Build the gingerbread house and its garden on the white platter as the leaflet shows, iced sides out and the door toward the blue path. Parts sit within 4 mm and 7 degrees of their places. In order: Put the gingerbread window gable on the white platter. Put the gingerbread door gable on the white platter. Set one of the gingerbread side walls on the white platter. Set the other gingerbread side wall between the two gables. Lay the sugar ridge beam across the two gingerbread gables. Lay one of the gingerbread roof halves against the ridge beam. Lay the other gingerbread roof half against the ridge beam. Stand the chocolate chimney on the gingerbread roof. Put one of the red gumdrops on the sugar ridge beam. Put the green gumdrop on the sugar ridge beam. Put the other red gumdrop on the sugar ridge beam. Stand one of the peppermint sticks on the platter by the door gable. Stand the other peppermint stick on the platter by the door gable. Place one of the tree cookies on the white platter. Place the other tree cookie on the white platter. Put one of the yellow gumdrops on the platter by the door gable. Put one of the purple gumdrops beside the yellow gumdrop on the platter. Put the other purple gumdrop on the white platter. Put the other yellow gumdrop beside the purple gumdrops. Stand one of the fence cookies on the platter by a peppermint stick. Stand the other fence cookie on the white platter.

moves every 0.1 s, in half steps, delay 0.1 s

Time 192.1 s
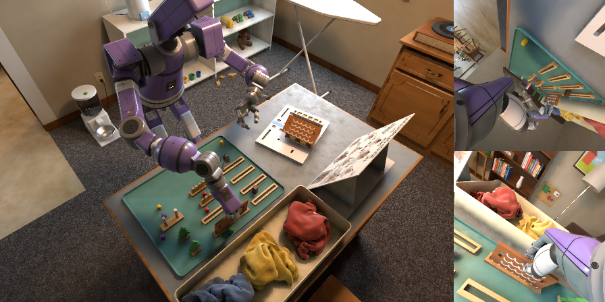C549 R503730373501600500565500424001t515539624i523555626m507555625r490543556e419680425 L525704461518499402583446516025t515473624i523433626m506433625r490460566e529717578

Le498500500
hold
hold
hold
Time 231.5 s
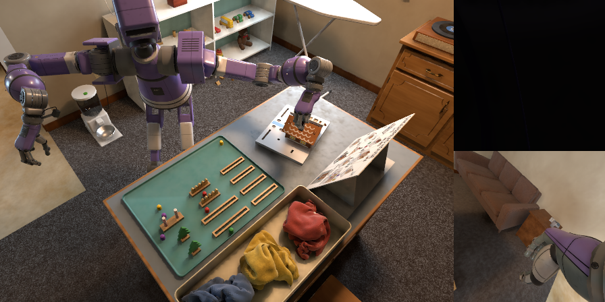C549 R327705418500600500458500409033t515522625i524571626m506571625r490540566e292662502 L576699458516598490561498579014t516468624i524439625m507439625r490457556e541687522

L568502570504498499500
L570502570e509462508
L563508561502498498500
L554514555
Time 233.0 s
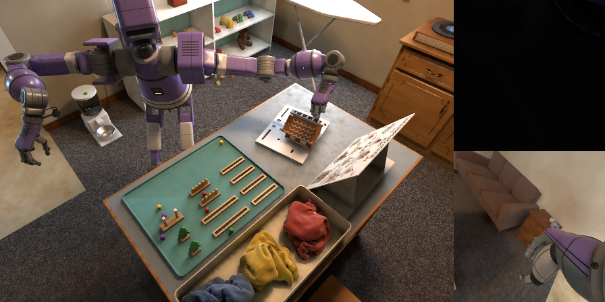C549 R327705418500600500458500409033t515522625i524571626m506571625r490540566e292662502 L597707479517598492559496581014t516468624i524439625m507439625r490457556e542680524

Le501482516
Le501480518
L500500500e501482516
Le502480514
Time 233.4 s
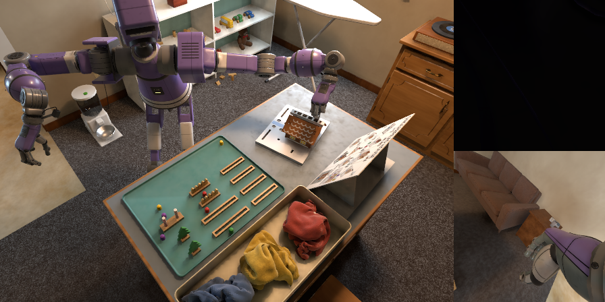C549 R327705418500600500458500409033t515522625i524571626m506571625r490540566e292661502 L597707479517598493559496581014t516468624i524439625m507439625r490457556e542677526

Le502482512
Le502480512
Le500482512
Li499506498m499504499e500480512
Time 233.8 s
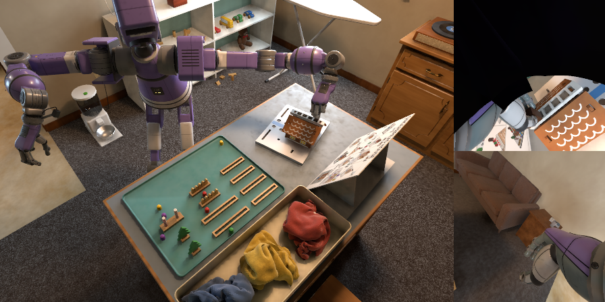C549 R327705418500600500458500409033t515522625i524571626m506571625r490540566e292662502 L598707479517598492559496581014t516468624i524439625m507439625r490457556e543673529

Le500480510
Re500500500 Le501480508
hold
Le501490504
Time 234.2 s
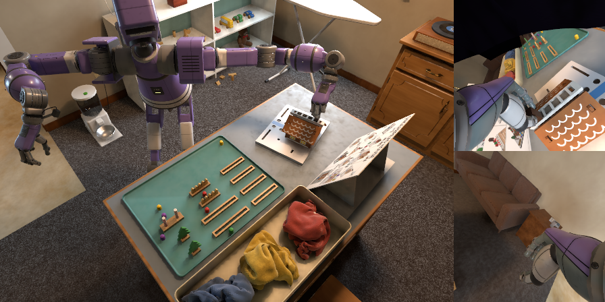C549 R327704418500600500458500409033t515522625i524571626m506571625r490540566e292661502 L598706479517598492559496581014t515468624i524440625m506439625r490457556e543669531

hold
hold
hold
hold
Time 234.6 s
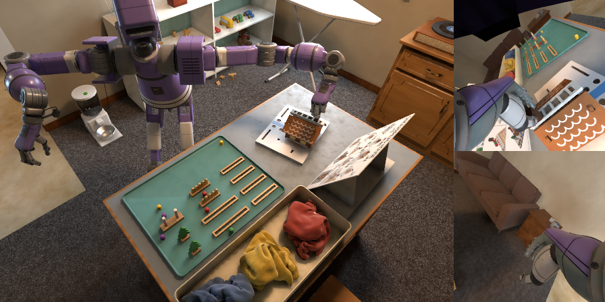C549 R327705418500600500458500409033t515522625i524571626m506571625r490540566e292661502 L598707479517598492559496581014t515468624i524440625m506439625r490457556e543667532

hold
L496500497496498497500
L492500497495498495500
L494502497
L498504500
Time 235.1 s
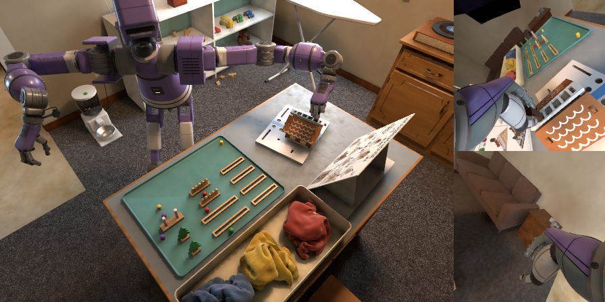C549 R327705418500600500458500409033t515522625i524571626m506571625r490540566e292661502 L597707479520598490558496581014t515468624i524440625m506439625r490457556e542668535

L500504500
L500504500
L498502500
L496502499
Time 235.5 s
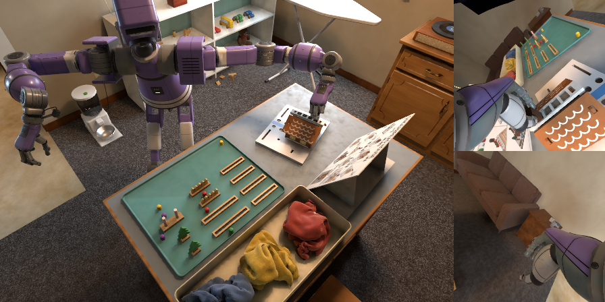C549 R327705418500600500458500409033t515522625i524571626m506571625r490540566e292661502 L597707478520598490558496581014t515468624i524440625m506439625r490457556e542669535

L496502501
hold
L500500500499500504500
L504500499498500510500
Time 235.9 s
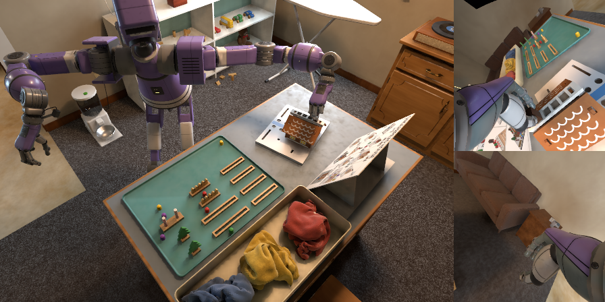C549 R327705418500600500458500409033t515522625i524571626m506571625r490540566e292661502 L596708479519598490558497581014t515468624i524440625m506439625r490457556e541669536

L504502499498500512500
L504504499498500512500
L506504501498500510500
L506504501499500508500
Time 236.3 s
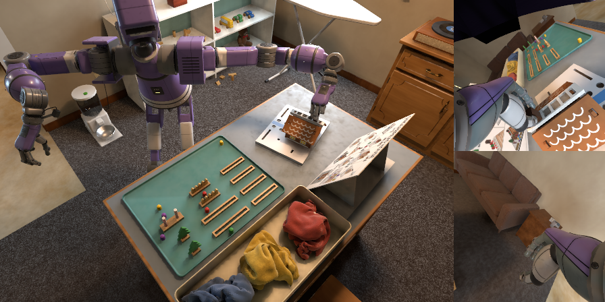C549 R327705418500600500458500409033t515522625i524571626m506571625r490540566e292661502 L597708478511599488558503581014t515468624i524440625m506439625r490457556e543668531

L504504501
L502504502
L502504502
L502504500
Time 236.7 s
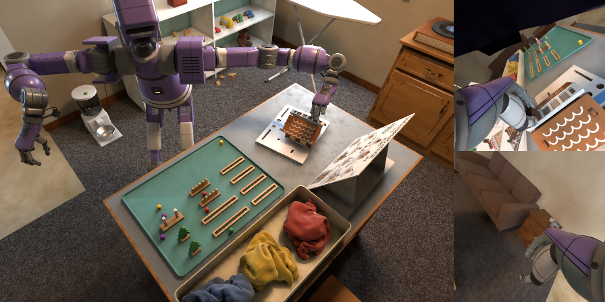C549 R327705418500600500458500409033t515522625i524571626m506571625r490540566e292661502 L597709479508599488558505581014t515468624i524440625m506439625r490457556e543668528

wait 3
Lt500496499i500503499m500502499
Lt500501500i500499500m500499500
hold
Lt500502500i500498500m500498500
Lt500502500i500498500m500498500
Lt500503500i500497500m500497500
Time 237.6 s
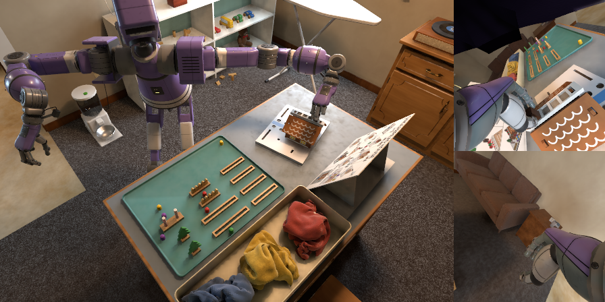C549 R327705418500600500458500409033t515522625i524571626m506571625r490540566e292661502 L597709479509599488558505581017t515470624i524438625m506438625r490457556e543668527

Lt500504500i500494500m500494500r500502504
Lt500504500r500501505
Lr500501505
Lr500501506
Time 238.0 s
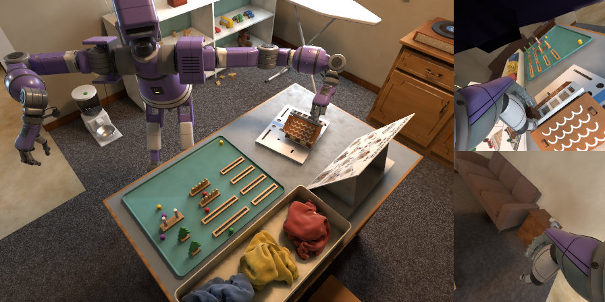C549 R327705418500600500458500409033t515522625i524571626m506571625r490540566e292661502 L597710479509599488558505581027t515474624i524432625m506432625r490459559e543668527

hold
hold
L500498500r500500502
L500490502r500500501
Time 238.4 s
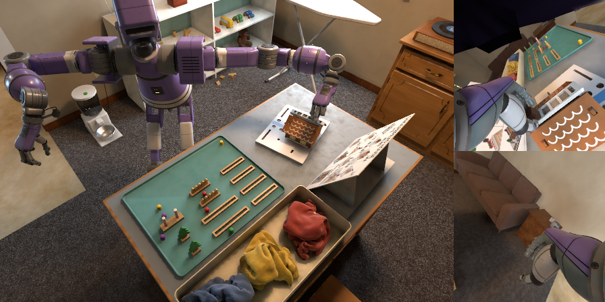C549 R327705418500600500458500409033t515522625i524571626m506571625r490540566e292661502 L597710479509599488558505581029t515475624i524431625m506431625r490460565e543668527

L498478500
L485464490
L471458477500504500500
L448468459500506500500
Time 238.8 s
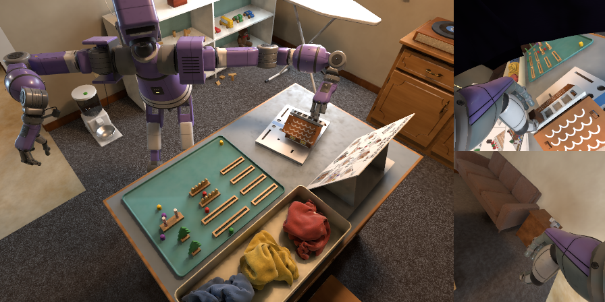C549 R327705418500600500458500409033t515522625i524571626m506571625r490540566e292661502 L596705478509599488558505581029t515475624i524431625m506431625r490460566e543667528

L428486444500508500500e494508538
L417496436500508500500
L419500436498508502500
L419500436498510502500
